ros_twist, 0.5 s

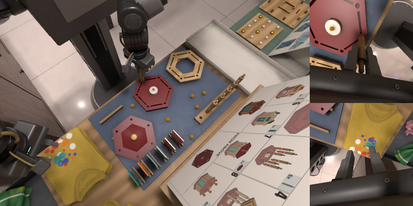R 441 -379 241, 0 0 -100, 57 -82 0, 31. L 346 15 114, -1 0 -100, -98 -17 1, 16. Base. Camera 666 -186 703, -28 23 -93, 67 74 -1

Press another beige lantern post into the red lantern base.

right_twist: {linear: {x: 0.000, y: 0.000, z: 0.000}, angular: {x: 0.00, y: 0.00, z: 0.00}}
right_gripper: {position: 0.031}
left_twist: {linear: {x: -0.001, y: 0.000, z: -0.004}, angular: {x: 0.00, y: 0.00, z: 0.00}}
left_gripper: {position: 0.028}
cmd_vel: {linear: {x: 0.000, y: 0.000}, angular: {z: 0.000}}
